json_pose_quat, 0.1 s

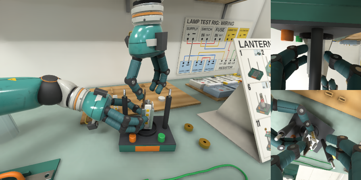R 434 -128 961, 3 -8 -100, 37 -92 9, 37, tips 0 -28 146, 12 26 146, -12 26 147. L 425 -104 890, -25 -91 -34, 96 -27 0, 26, tips 0 22 145, 12 -21 146, -12 -21 147. Base. Head -16 24. Camera 197 -25 1076, 88 -25 -41, -27 -96 0
{"right": {"position": [0.434, -0.128, 0.961], "rotation": [0.042, 0.981, 0.191, 0.010], "gripper": 0.037, "thumb": [0.000, -0.028, 0.146], "index": [0.012, 0.026, 0.146], "middle": [-0.012, 0.026, 0.147]}, "left": {"position": [0.425, -0.104, 0.890], "rotation": [0.348, 0.652, 0.494, -0.458], "gripper": 0.026, "thumb": [0.000, 0.022, 0.145], "index": [0.012, -0.021, 0.146], "middle": [-0.012, -0.021, 0.147]}, "base": [0.000, 0.000, 0.000], "head": [-0.278, 0.419]}

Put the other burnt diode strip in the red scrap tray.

{"right": {"rotation": [0.042, 0.981, 0.191, 0.008], "gripper": 0.035, "thumb": [0.000, -0.025, 0.145], "index": [0.012, 0.027, 0.146], "middle": [-0.012, 0.026, 0.146]}, "left": {"position": [0.425, -0.103, 0.889], "gripper": 0.011, "thumb": [0.000, 0.010, 0.141], "index": [0.012, -0.012, 0.143], "middle": [-0.012, -0.010, 0.143]}, "head": [-0.277, 0.418]}
